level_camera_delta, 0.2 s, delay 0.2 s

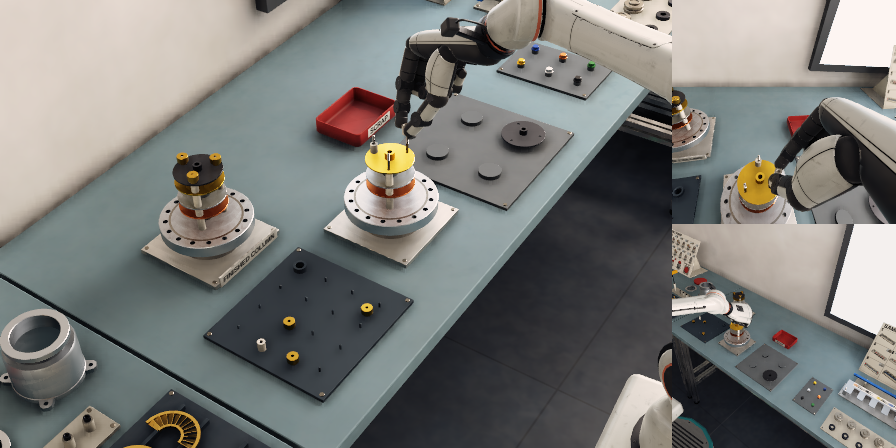R 62 894 1265, -39 91 -17, -40 0 91, 0, tips 22 49 176, 23 78 178, 10 63 93, -14 60 83, -30 58 75. Base. Camera 1079, -3 66 75, 100 5 0

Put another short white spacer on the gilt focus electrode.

R500503500500500500501t501503499i500496499m500500501r500500501l500500501 B500500500
